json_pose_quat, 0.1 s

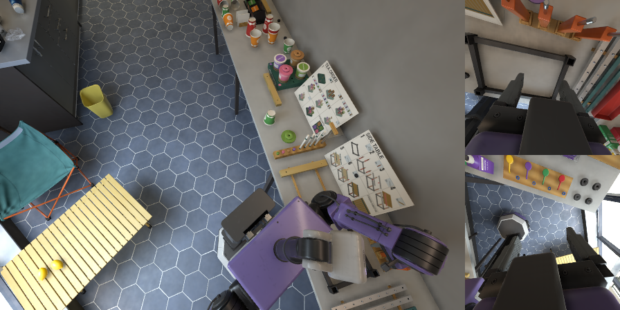R 412 -573 432, 0 0 -100, 0 -100 0, 94. L 399 366 196, 0 0 -100, 92 -38 0, 74. Base. Camera -57 -122 1264, -31 27 -91, 66 75 0
{"right": {"position": [0.412, -0.573, 0.432], "rotation": [0.001, 1.000, -0.001, 0.000], "gripper": 0.094}, "left": {"position": [0.399, 0.366, 0.196], "rotation": [0.001, 0.832, 0.555, -0.001], "gripper": 0.074}, "base": [0.000, 0.000, 0.000]}

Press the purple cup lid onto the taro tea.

{"right": {"position": [0.412, -0.572, 0.432]}, "left": {"position": [0.401, 0.380, 0.208], "rotation": [0.001, 0.799, 0.602, -0.001]}, "base": [0.000, 0.000, -0.001]}
